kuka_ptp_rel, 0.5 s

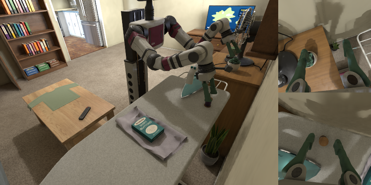R joints 60 36 55 -150 98 -3, 629 -295 948, 34 0 -94, 2 -100 0, 58. L joints 50 8 101 12 -109 13, 605 193 991, 62 -11 -78, -11 -99 5, 100. Torso joints 685. Camera 765 -923 1367, -56 60 -57, 76 65 -6

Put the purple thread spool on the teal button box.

R: PTP_REL {A1 -3.68, A2 -1.74, A3 -0.44, A4 -0.80, A5 -4.40, A6 -0.34}
L: PTP_REL {A1 -0.05, A2 0.03, A3 0.15, A4 0.03, A5 -0.07, A6 0.03}
